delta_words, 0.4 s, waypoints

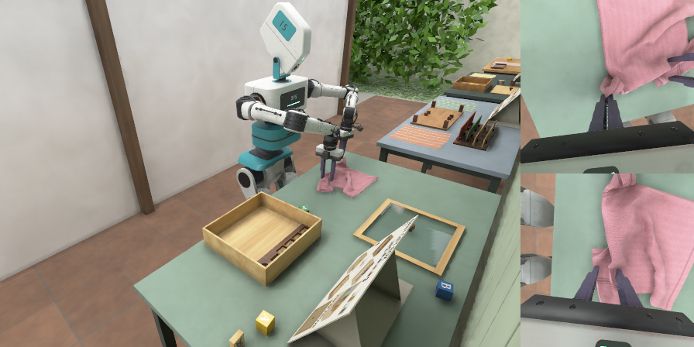R 328 784 1369, 0 100 0, 78 0 -63, 40. L 433 761 1539, -11 99 -12, -67 -16 -72, 4. Base. Camera 801, -1 48 88, 100 3 0

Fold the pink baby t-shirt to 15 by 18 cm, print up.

R left 3 up 21 away 14 ccw 3 close 7 L right 0 tipaway 0 close 4 B500500500
